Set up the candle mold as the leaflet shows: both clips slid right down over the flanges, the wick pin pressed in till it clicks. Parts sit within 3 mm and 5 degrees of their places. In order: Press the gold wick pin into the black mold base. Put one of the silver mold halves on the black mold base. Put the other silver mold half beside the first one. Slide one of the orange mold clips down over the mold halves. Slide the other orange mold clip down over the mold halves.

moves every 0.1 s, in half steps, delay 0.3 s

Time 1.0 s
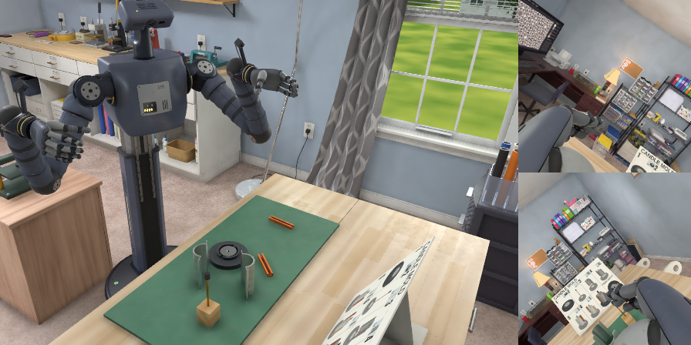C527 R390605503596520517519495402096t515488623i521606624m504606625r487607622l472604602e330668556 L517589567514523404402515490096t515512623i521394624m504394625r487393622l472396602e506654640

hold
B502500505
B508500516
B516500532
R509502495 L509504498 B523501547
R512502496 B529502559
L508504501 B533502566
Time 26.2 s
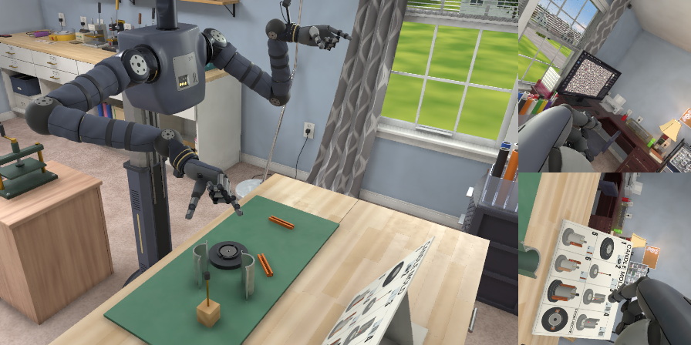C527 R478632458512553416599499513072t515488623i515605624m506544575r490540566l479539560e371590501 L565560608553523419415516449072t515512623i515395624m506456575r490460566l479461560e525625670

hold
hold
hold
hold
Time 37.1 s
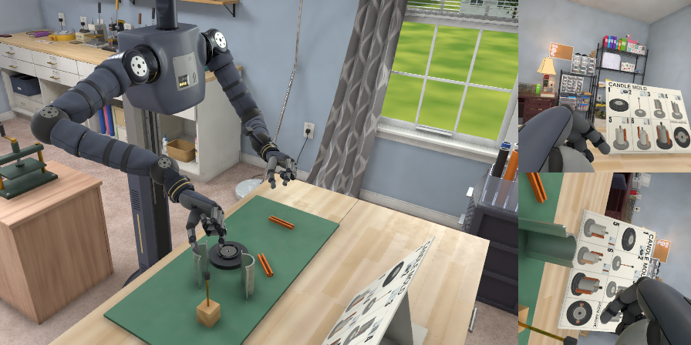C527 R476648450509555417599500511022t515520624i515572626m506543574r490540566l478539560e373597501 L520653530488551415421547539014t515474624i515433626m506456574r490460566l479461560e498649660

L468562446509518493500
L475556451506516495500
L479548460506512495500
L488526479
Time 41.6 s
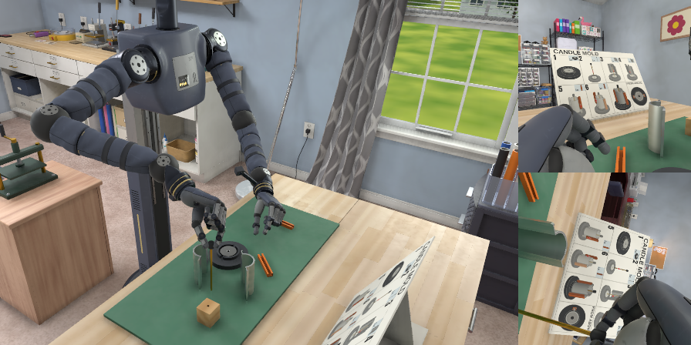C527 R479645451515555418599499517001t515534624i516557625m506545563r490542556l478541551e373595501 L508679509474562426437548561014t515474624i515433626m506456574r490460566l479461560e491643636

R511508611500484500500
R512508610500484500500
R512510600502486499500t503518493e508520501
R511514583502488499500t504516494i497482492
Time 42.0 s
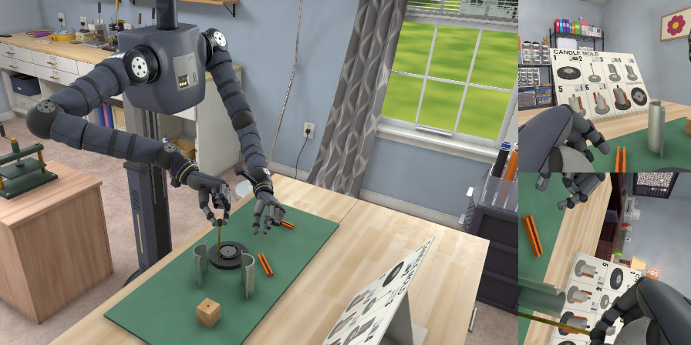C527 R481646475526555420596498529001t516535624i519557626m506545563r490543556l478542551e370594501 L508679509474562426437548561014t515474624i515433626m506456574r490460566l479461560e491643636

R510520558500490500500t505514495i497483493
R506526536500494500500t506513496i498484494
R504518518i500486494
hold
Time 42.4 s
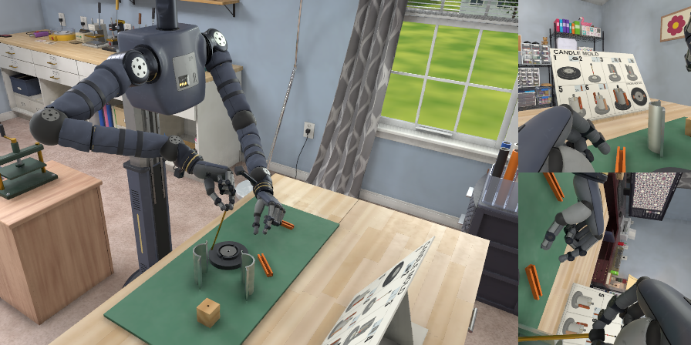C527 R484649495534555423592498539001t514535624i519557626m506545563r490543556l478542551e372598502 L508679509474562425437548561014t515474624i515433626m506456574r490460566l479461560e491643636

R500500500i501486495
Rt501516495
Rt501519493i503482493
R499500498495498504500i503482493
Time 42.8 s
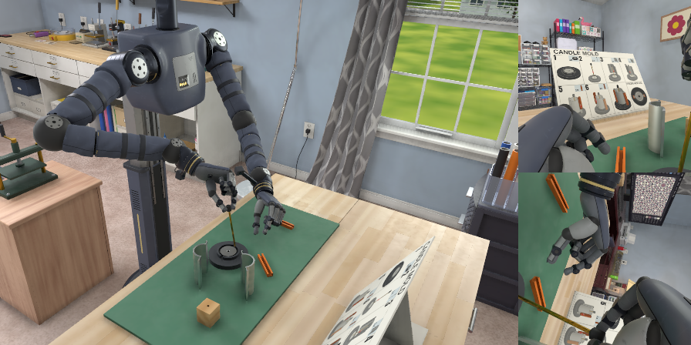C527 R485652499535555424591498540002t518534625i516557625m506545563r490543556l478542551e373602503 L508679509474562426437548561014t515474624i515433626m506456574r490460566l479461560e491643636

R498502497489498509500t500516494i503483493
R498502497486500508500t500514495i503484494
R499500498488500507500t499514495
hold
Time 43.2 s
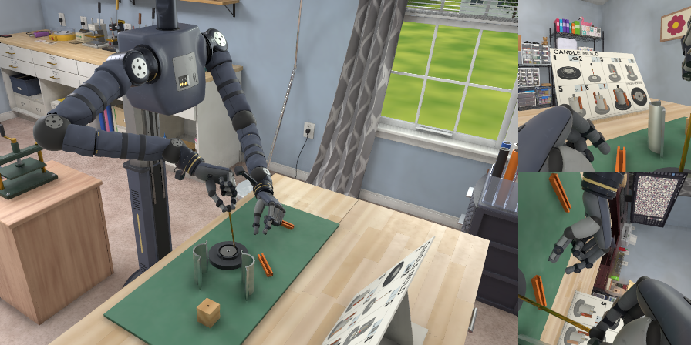C527 R485652498534554423591501541001t518535624i516558626m506545563r490543556l478542551e373602503 L508679509474562426437548561014t515474624i515433626m506456574r490460566l479461560e491643636

R500500500497500502500t500516495
Rt500516494i502484493
hold
R501498502502502499500i503484494
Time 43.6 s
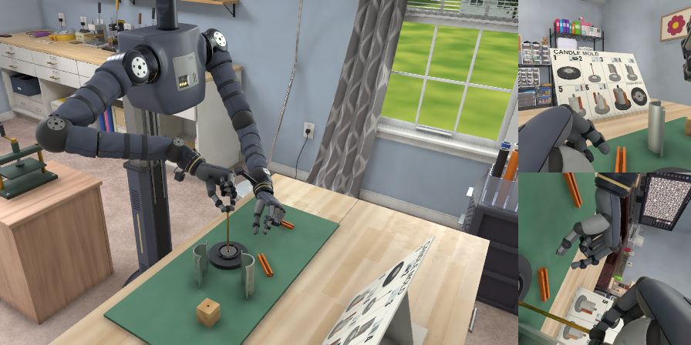C527 R484652498532549419591507541002t517534624i516557626m506545563r490543556l478542551e374603503 L508679509474562426437548561014t515474624i515433626m506456574r490460566l479461560e491643636

R501498502504502499500t501519493i503481492
R501498502507500499500t502523491i505477490
R500498500509500498500t502524491i505476489
R499500498507500499500t502523491
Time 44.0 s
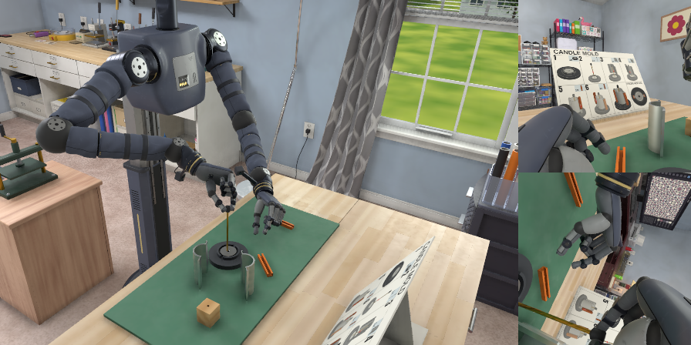C527 R484652498532550419591507540001t516535624i516557625m506545563r490543556l478542551e374604503 L508679509474562426437548561014t515474624i515433626m506456574r490460566l479461560e491643636

R499500498504500499500
R500498500
Rt501521492i504478491
hold
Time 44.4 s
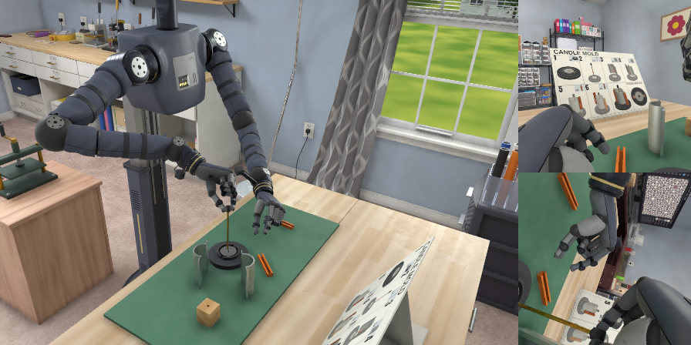C527 R484652498532554422591505541001t516535624i516557625m506545563r490543556l478542551e374603502 L508679509474562426437548561014t515474624i515433626m506456574r490460566l479461560e491643636

Rt501520492i504479491
Rt501519493
Rt502517494i503481492
Rt501516494i503482493
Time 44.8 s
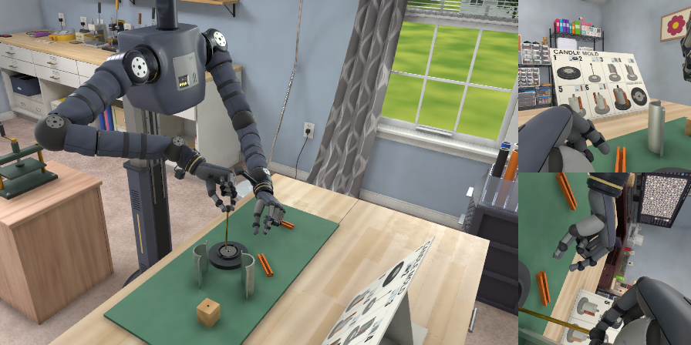C527 R484652498532554422591504540001t516535624i517557626m506545563r490543556l478542551e373602502 L508679509474562426437548561014t515474624i515433626m506456574r490460566l479461560e491643636

Rt501515495i503483494
hold
Ri503484494
Rt501514495
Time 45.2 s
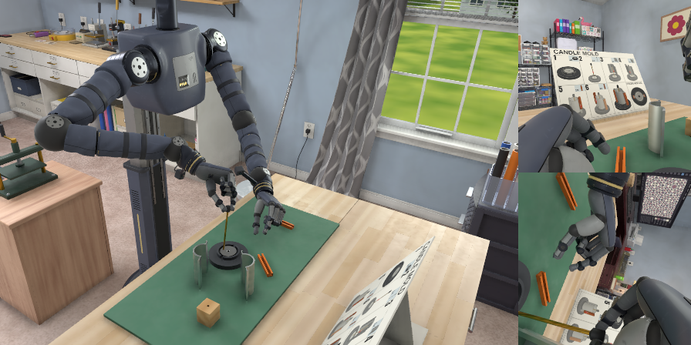C527 R484652498532554422591504540001t516535624i516557626m506545563r490543556l478542551e373602502 L508679509474562426437548561014t515474624i515433626m506456574r490460566l479461560e491643636

Rt502514496i501485494
hold
hold
R500500500502500496500
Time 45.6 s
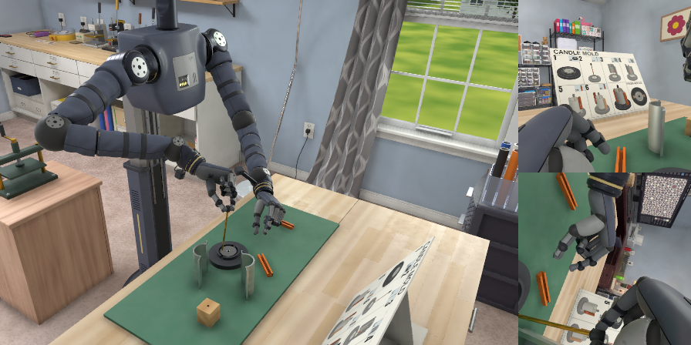C527 R484652498532554422591504540002t515534624i517557626m506545563r490543556l478542551e373602502 L508679509474562426437548561014t515474624i515433626m506456574r490460566l479461560e491643636

R498500501504498492500
R498500501505498491500t501514495i502487495
R498502501504500489500
R500500500504500489500t502513496
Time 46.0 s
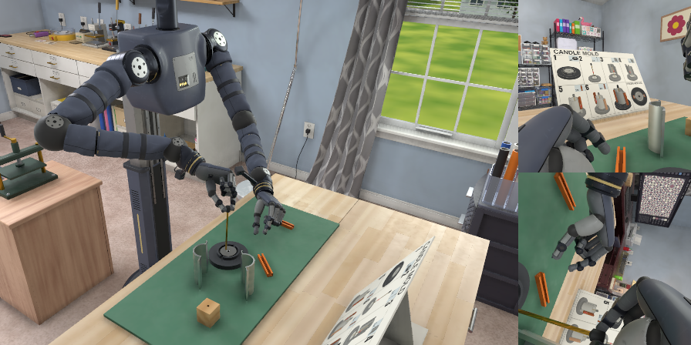C527 R484652498533554423591502541002t516534625i516557626m506545563r490543556l478542551e373602502 L508679509474562426437548561014t515474624i515433626m506456574r490460566l479461560e491643636

R500500500504500492500t502514496
R498500501502500496500
R498500501500500497500
hold
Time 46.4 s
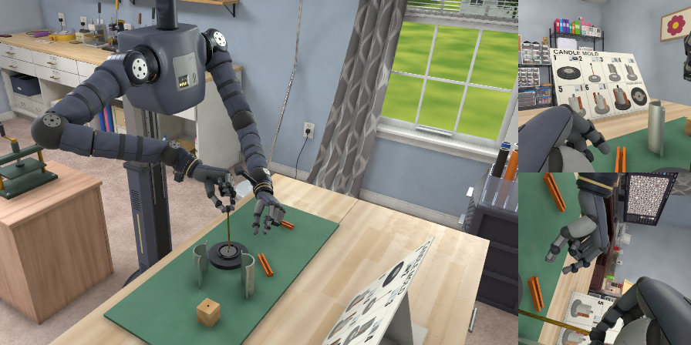C527 R484652498538554425591493541002t516534624i516557626m506545563r490543556l478542551e371601503 L508679509474562426437548561014t515474624i515433626m506456574r490460566l479461560e491643636

hold
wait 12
R501500502498500504500
R503500500498500507500
R503500500498500507500
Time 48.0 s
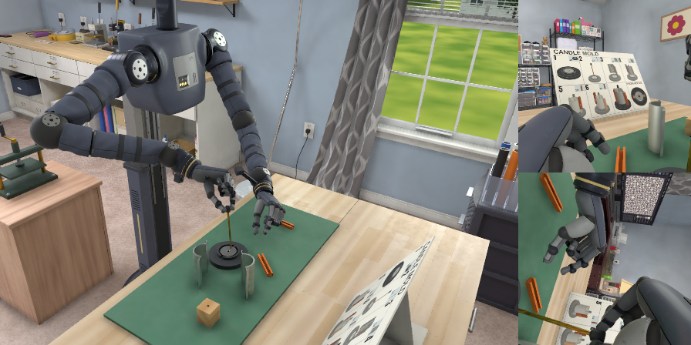C527 R484652498539554425591492541002t516534624i516557626m506545563r490543556l478542551e371601503 L508679509474562426437548561014t515474624i515433626m506456574r490460566l479461560e491643636

R503500500498500507500
R501500502499500506500
R500500500500500503500
hold
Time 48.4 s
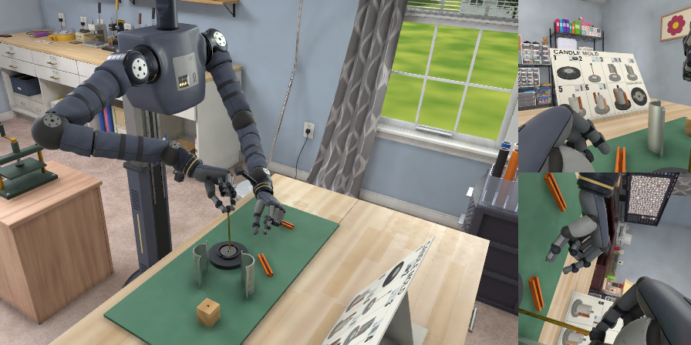C527 R484652498537554424591496541002t516534624i516557626m506545563r490543556l478542551e372602503 L508679509474562426437548561014t515474624i515433626m506456574r490460566l479461560e491643636

hold
hold
R500500500
R500504500
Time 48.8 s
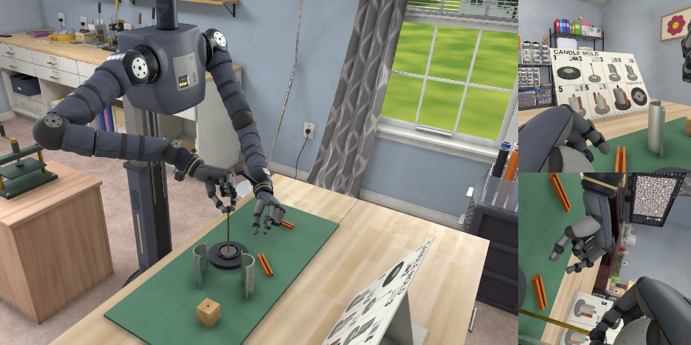C527 R485652498535555424591498541002t516534624i516557626m506545563r490543556l478542551e372602503 L508679509474562426437548561014t515474624i515433626m506456574r490460566l479461560e491643636

R498508501
R498510501
R500508500
hold
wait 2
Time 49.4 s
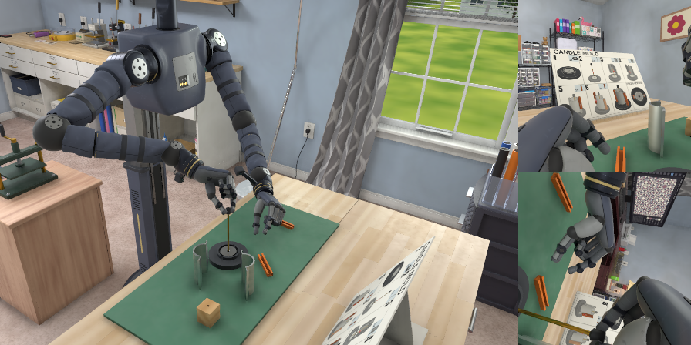C527 R484654498535555424591498541002t516534624i516557626m506545563r490543556l478542551e372603503 L508679509474562426437548561014t515474624i515433626m506456574r490460566l479461560e491643636

R500504500
R500508500
R500510503
R500510503
R501508502
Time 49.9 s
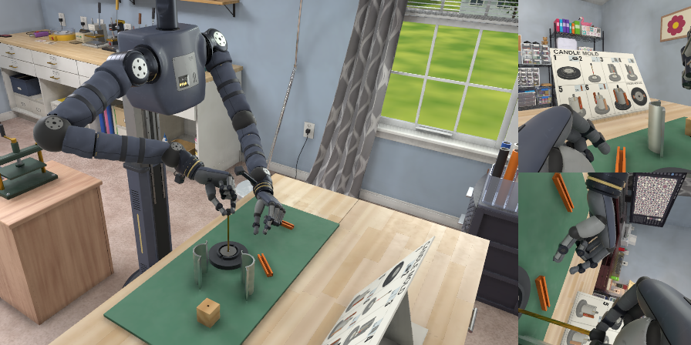C527 R485654498535555424591498541002t516534624i516557626m506545563r490543556l478542551e372603503 L508679509474562426437548561014t515474624i515433626m506456574r490460566l479461560e491643636

hold
R500502500
L500500500
Rt501511496i502489496
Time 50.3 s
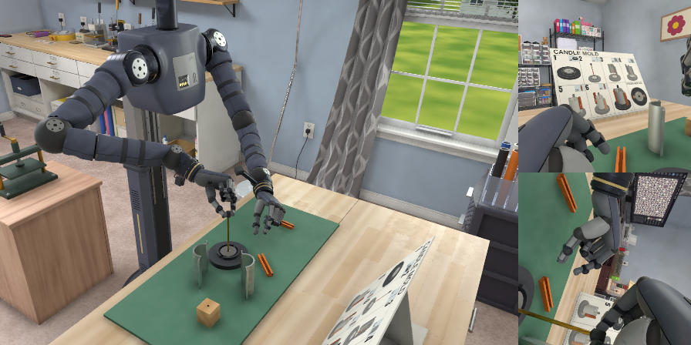C527 R485656498535555424591498541002t515534624i516557626m506545563r490543556l478542551e372605504 L508679509474562426437548561014t515474624i515433626m506456574r490460566l479461560e491643636

Rt501504499i501496499
Rt500499500i500501500
Rt500498500i500502500
Rt500497500i499503500
Rt500496500i499504500
Rt500494500i499507500m500499505r500498504l500499504
Rt500497500m500499504r500499503l500499503
Ri500503500m500499508r500498507l501498506
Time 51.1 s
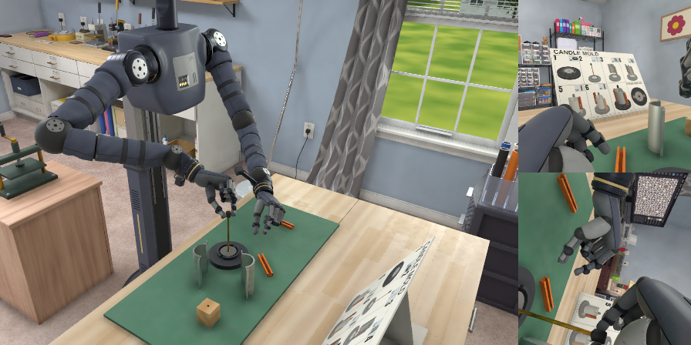C527 R485657498535555424591498541006t515532624i516560626m506545563r490543556l478542551e372605504 L508679509474562426437548561014t515474624i515433626m506456574r490460566l479461560e491643636

Rm500500504r500500504l500500503
Rm500501504r500500504l500500503
Rm500500502r500500502l500500502
R500498500m500500502r500500502
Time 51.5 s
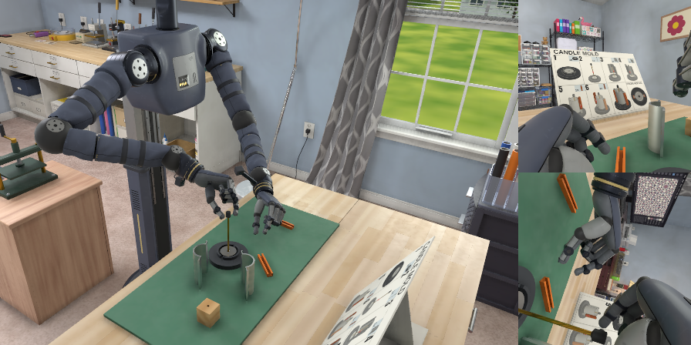C527 R485657498535555424591498541013t515527624i515566626m506544567r490542560l478540554e372605504 L508679509474562426437548561014t515474624i515433626m506456574r490460566l479461560e491643636

R500486500m500500502
R498474501m500500502r500500502l501500501
R494474499
R486482495m500500502r500499501
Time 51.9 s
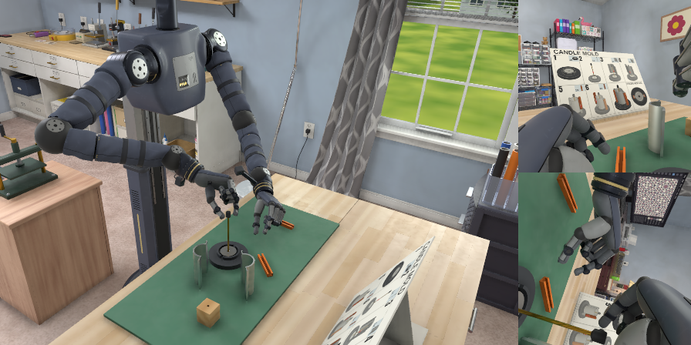C527 R485657498535555424591498541012t515527624i515566626m507544571r490541564l478540558e372605504 L508679509474562426437548561014t515474624i515433626m506456574r490460566l479461560e491643636

R479490493l500499501
R477496493
R485498497
R494500499
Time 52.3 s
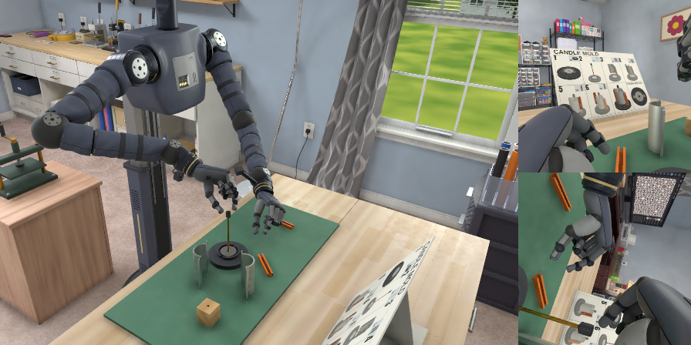C527 R483652497535555424591498541012t515527624i515566626m507544573r490541566l479540559e371600503 L508679509474562426437548561014t515474624i515433626m506456574r490460566l479461560e491643636

hold
hold
R500508500
R500514500
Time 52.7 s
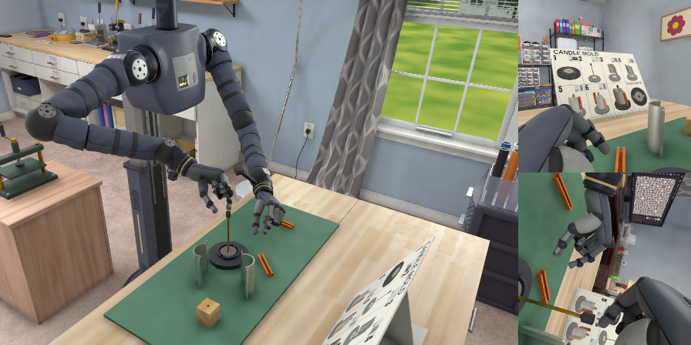C527 R480651496535555424591498541012t515527624i515566626m507544574r490540566l478539560e369596502 L508679509474562426437548561014t515474624i515433626m506456574r490460566l479461560e491643636

R500518500
R500518500
R498520501i500500499
R497522500
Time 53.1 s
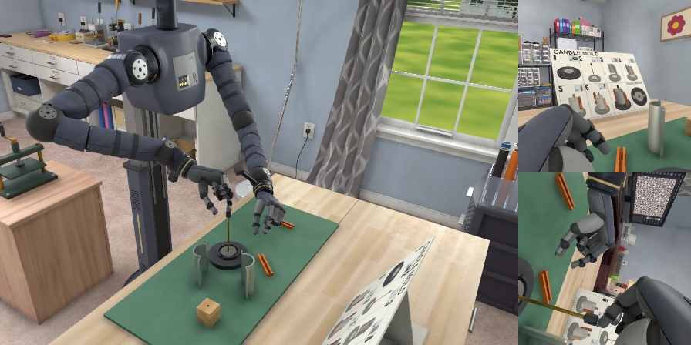C527 R480653496535555424591498541012t515527624i515566626m507544574r490540566l478539560e369597503 L508679509474562426437548561014t515474624i515433626m506456574r490460566l479461560e491643636

R499520498
hold
R499506498
R497498500i500498500
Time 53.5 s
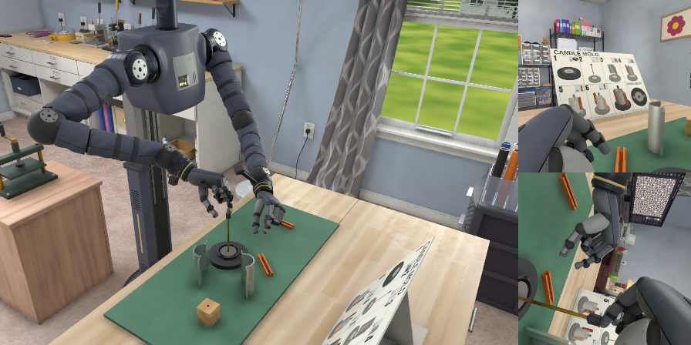C527 R480655496536554424591498541013t515527624i515566625m507544575r490540566l478539560e369599503 L508679510474562425437548561014t515474624i515433626m506456574r490460566l479461560e491643636

R497486500
R500476500
R501480502
Ri500500501
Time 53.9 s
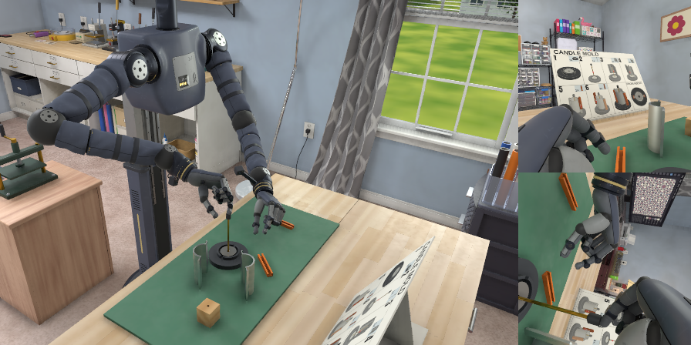C527 R480655496536554424591498541013t515527624i515566625m507544575r490540566l478539560e369599503 L508679509474562425437548561014t515474624i515433626m506456574r490460566l479461560e491643636

Ri500501500
hold
R500498497500502500500t500497500i500504500
R501490494508506497500t500488500i500512500
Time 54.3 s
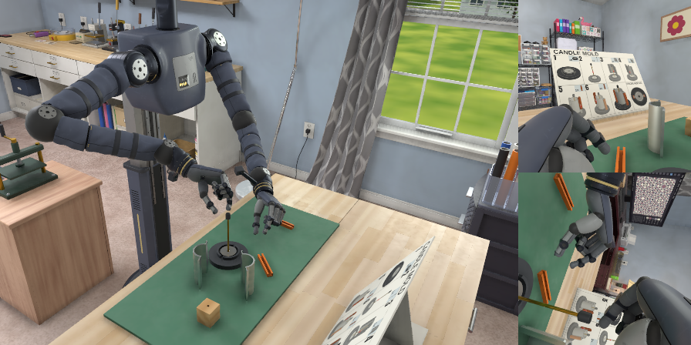C527 R480652497535555424591498541012t515527624i515565626m507544575r490540566l478539560e369596502 L508679509474562425437548561014t515474624i515433626m506456574r490460566l479461560e491643636

R503484490515510490500t500480500i500520500
R504486482526516485500t500475500i500525500
R503492475536520482500t500475500i500524500
R505498468546526477500t500478498i500519499
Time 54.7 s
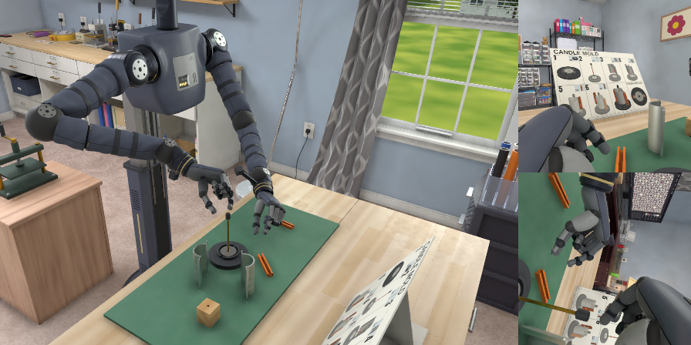C527 R480651495534557425592495538022t515521625i515573625m507544575r490540566l478539560e369596502 L508679509474562426437548561014t515474624i515433626m506456574r490460566l479461560e491643636

R506504462549530475500i500512498
R506508462550530473500
R507506464552530472500
R507508464552530472500
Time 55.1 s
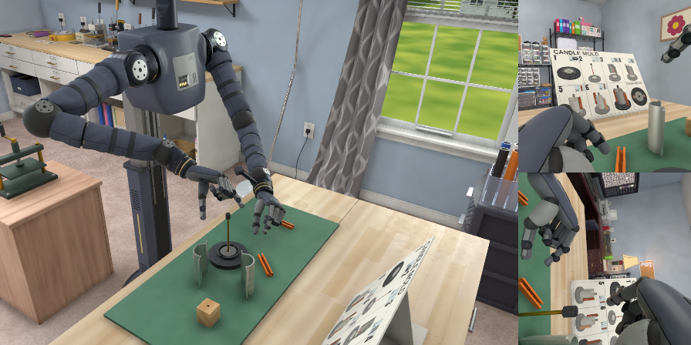C527 R481650490532572439595472517066t515491624i515602625m507544575r490540566l478539560e368593502 L508679509474562426437548561014t515474624i515433626m506456574r490460566l479461560e491643636

R507510464552530472500
R504508463550530473500e501518504
R503508462551530475500e501516504
R503508462551530475500e501526507
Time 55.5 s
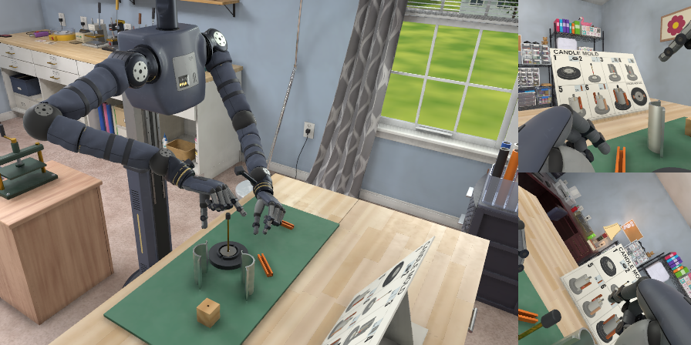C527 R483652483537585462587454481072t515488623i515605624m507544575r490540566l478539560e368595503 L508679509474562426437548561014t515474624i515433626m506456574r490460566l479461560e491643636

R503510462550532473500e499530508
R502512463550532473500
R504510463552530472500
R504512463550530473500
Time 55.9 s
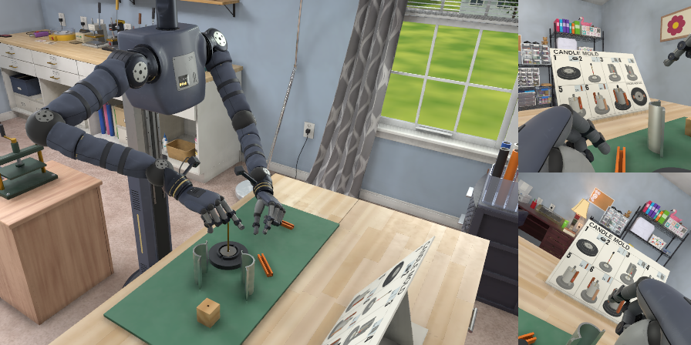C527 R484654475548587486569453444072t515488623i515605624m507544575r490540566l478539560e368600504 L508679509474562426437548561014t515474624i515433626m506456574r490460566l479461560e491643636

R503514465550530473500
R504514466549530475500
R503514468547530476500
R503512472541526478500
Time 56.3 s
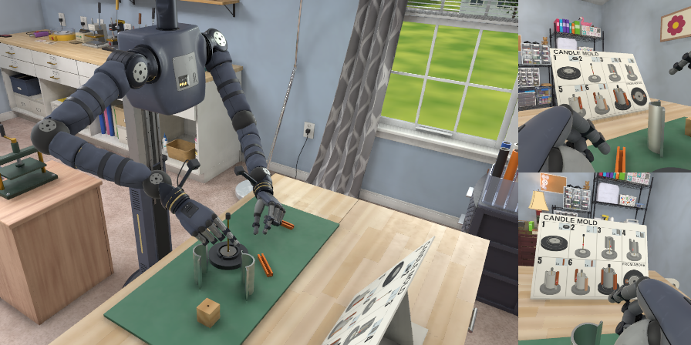C527 R485657468564576506544469416072t515488623i515605624m507544575r490540566l478539560e369607506 L508679509474562426437548561014t515474624i515433626m506456574r490460566l479461560e491643636

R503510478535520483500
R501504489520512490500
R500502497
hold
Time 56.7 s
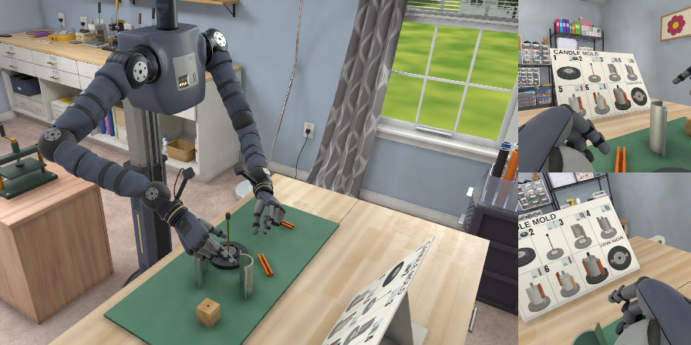C527 R487659461579560514522495403072t515488623i515605624m507544575r490540566l478539560e371613508 L508679509474562426437548561014t515474624i515433626m506456574r490460566l479461560e491643636

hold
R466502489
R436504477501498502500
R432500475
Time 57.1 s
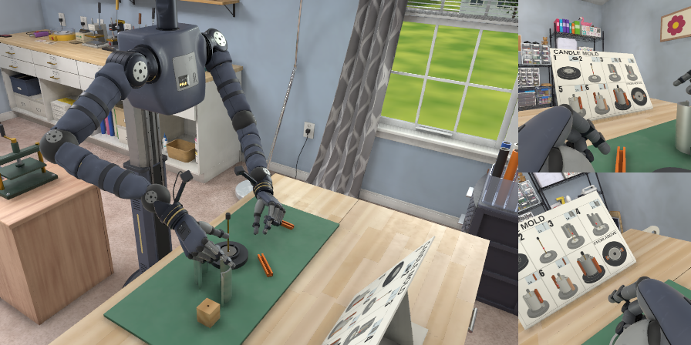C527 R487659460581557515518500402072t515488623i515605624m507544575r490540566l478539560e372615508 L508679509474562426437548561014t515474624i515433626m506456574r490460566l479461560e491643636

R446498479
R471500489
R493500498
R501498502498500501500
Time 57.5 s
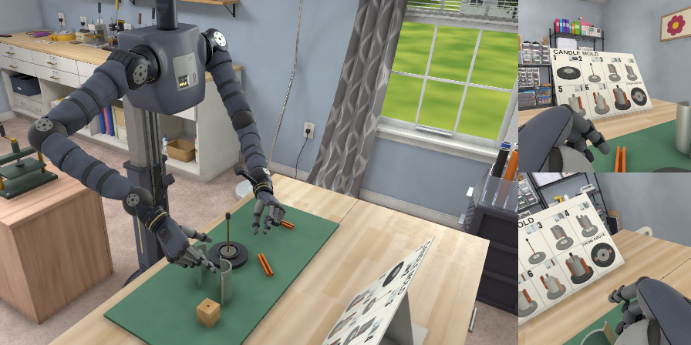C527 R475660456580557516519501402072t515488623i515605624m507544575r490540566l478539560e366607507 L508679509474562426437548561014t515474624i515433626m506456574r490460566l479461560e491643636

hold
hold
hold
hold
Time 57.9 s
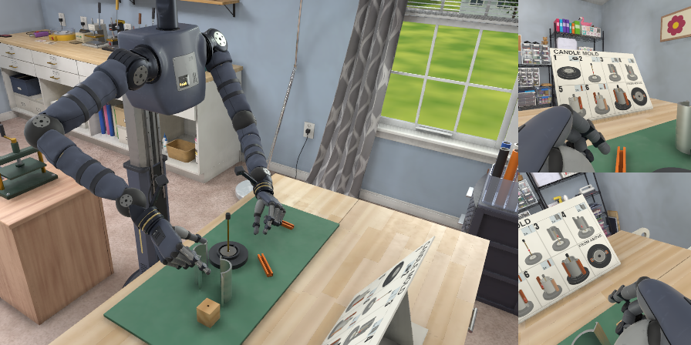C527 R473660455580558516519500402072t515488623i515605624m507544575r490540566l478539560e364605508 L508679509474562426437548561014t515474624i515433626m506456574r490460566l479461560e491643636

R514522505500506500500
R527540509500514500500e518580526
R530542509502514499500e524580527
R527534505500510500500e524560521
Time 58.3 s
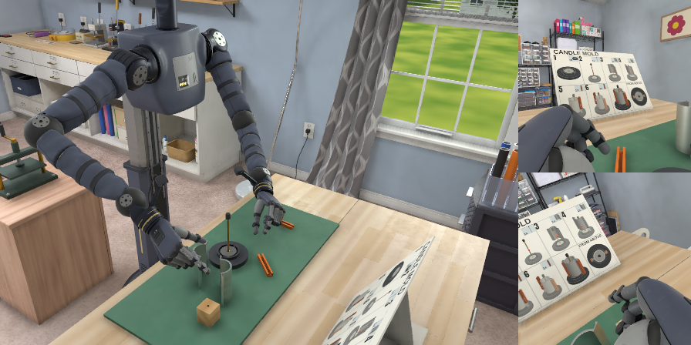C527 R473660455580558515519500402072t515488623i515605624m507544575r490540566l478539560e364605508 L508679509474562426437548561014t515474624i515433626m506456574r490460566l479461560e491643636

R524528504
R519522505
R511514504
hold
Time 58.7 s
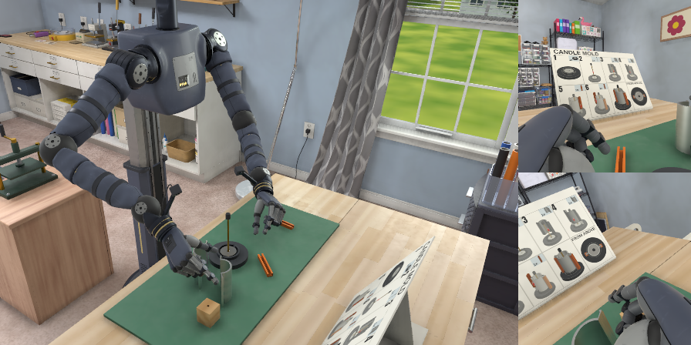C527 R479669456581558509510501401072t515488623i515605624m507544575r490540566l478539560e368620513 L508679509474562426437548561014t515474624i515433626m506456574r490460566l479461560e491643636

R500498500
hold
hold
hold
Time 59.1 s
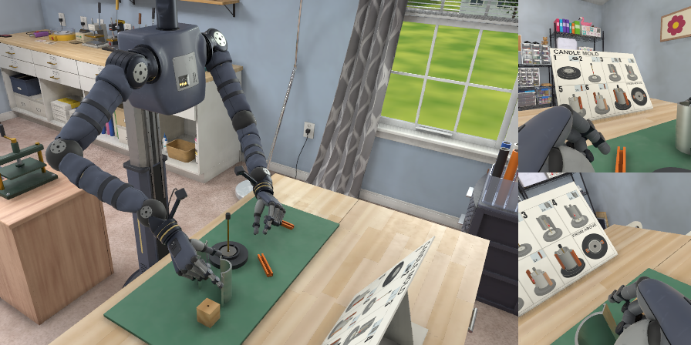C527 R481671457581558509510500401072t515488623i515605624m507544575r490540566l478539560e371623514 L508679509474562426437548561014t515474624i515433626m506456574r490460566l479461560e491643636

R503502500t500510502i500492502
R506504501i500489502
Rt500509501i500492501
Rt500505500i500496500
R500500500t500503500i500498500
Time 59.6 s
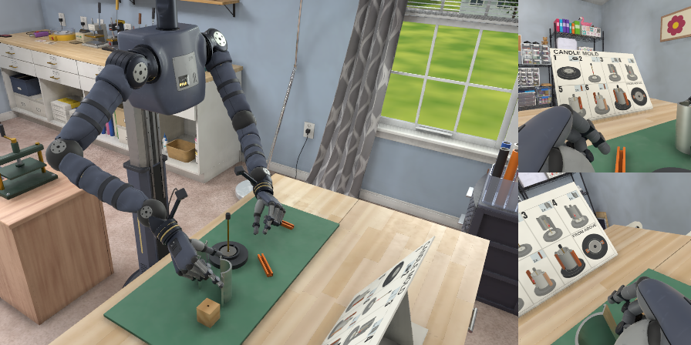C527 R481671457581558509510500401065t515492624i515601625m507544575r490540566l478539560e371623514 L508679509474562426437548561014t515474624i515433626m506456574r490460566l479461560e491643636

Ri500497501m500499499
Rt500506501i500493501m500500497r500500497l501501498
hold
Rt500507501i500493500m500500497l501501497
Rt501507501m500500497r500500497l501500497
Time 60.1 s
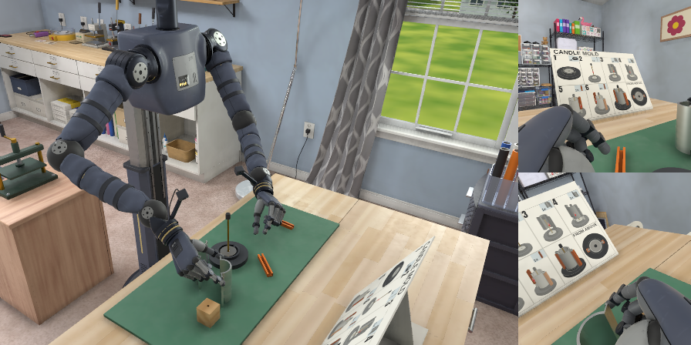C527 R482672457581558509510500401056t515498624i515595626m507544574r490540566l478539560e372624514 L508679509474562426437548561014t515474624i515433626m506456574r490460566l479461560e491643636

Rt500505501i500496501r500500498l500500498
Rt500502500i500499500m500500501r500501500l500500501
Rt500499500i500501501r500500502
Rt500497500i500502500
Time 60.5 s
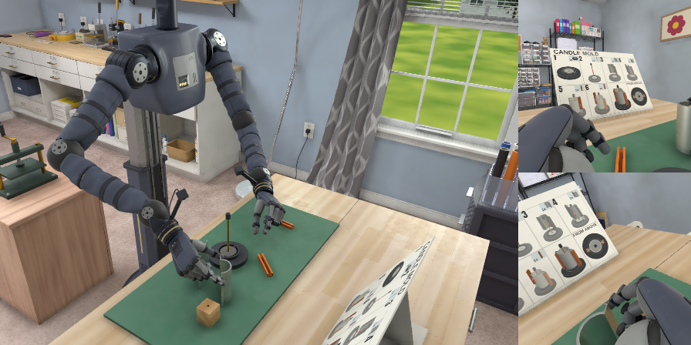C527 R482672457581558509510500401055t515499625i515593625m507544571r490540563l479540556e372624514 L508679509474562426437548561014t515474624i515433626m506456574r490460566l479461560e491643636

Rt500496500i500503500
Rt500496500i500503500
Ri500504500m500500501r500500501l500500501
Rm500500502r500500502
Ri500501500l500500501
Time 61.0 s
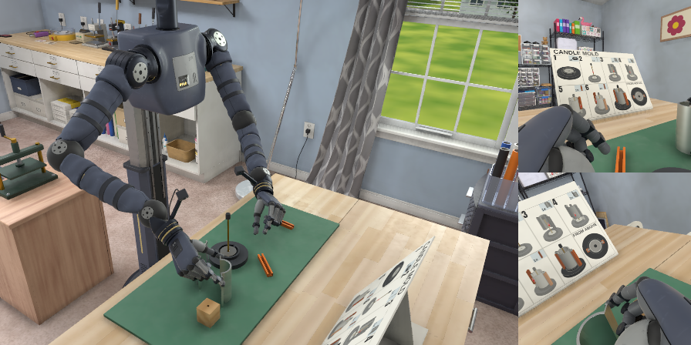C527 R482672457581558508510500401060t515495625i515597626m507544572r490540563l479540557e372624514 L508679509474562426437548561014t515474624i515433626m506456574r490460566l479461560e491643636

R496498501499496498500m500500502l500500501
R493496501499494498500i500502499r500500501
hold
hold
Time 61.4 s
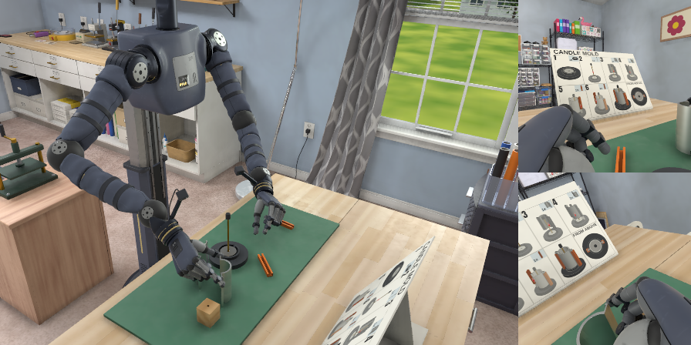C527 R482672457581558509511500401063t515493624i515599626m507544573r490540565l478540558e372624514 L508679509474562426437548561014t515474624i515433626m506456574r490460566l479461560e491643636

hold
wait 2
Rt500504500i500493501
hold
Rt500504500i500494500
